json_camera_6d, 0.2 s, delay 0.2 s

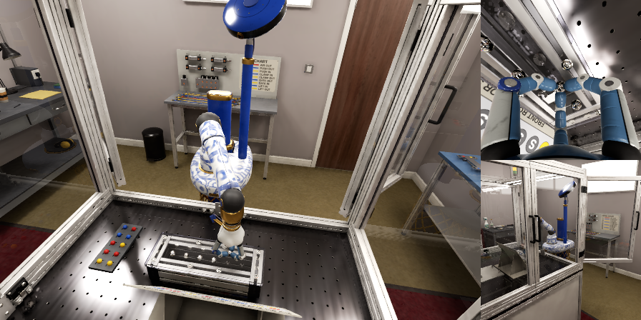R -35 337 867, -5 85 53, 95 -12 28, 13, tips 0 -17 132, 13 8 132, -10 5 131. Base. Camera 1682, 5 -85 -52
{"arm": {"position": [-0.035, 0.337, 0.867], "rotation": [-0.298, -0.514, 0.805, 0.954, -0.119, 0.277], "gripper": 0.013, "thumb": [0.000, -0.017, 0.132], "index": [0.013, 0.008, 0.132], "middle": [-0.010, 0.005, 0.131]}, "base": [0.000, 0.000, 0.000]}

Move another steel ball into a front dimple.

{"arm": {"position": [-0.035, 0.337, 0.867], "rotation": [-0.298, -0.513, 0.805, 0.953, -0.119, 0.277], "gripper": 0.013, "thumb": [0.000, -0.018, 0.132], "index": [0.013, 0.008, 0.132], "middle": [-0.010, 0.006, 0.131]}, "base": [0.000, 0.000, 0.000]}
